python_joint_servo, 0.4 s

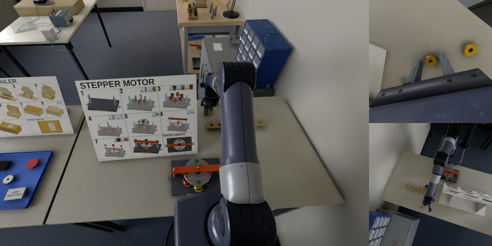R joints 3 69 55 0 57 -48, 650 -31 19, -1 0 -100, 71 -71 -1, 42. Torso joints 590. Base. Head -3 53. Camera 16 149 758, 60 -4 -80, -6 -100 0
arm.servo_j([0.054, 1.203, 0.955, 0.003, 0.993, -0.840])
arm.gripper.move(0.042)
torso.move(0.590)
base.move(0.000, 0.000, 0.000)
head.move(-0.061, 0.924)

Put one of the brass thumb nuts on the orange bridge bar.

arm.servo_j([0.054, 1.207, 0.954, 0.003, 0.990, -0.840])
arm.gripper.move(0.019)
head.move(-0.059, 0.924)
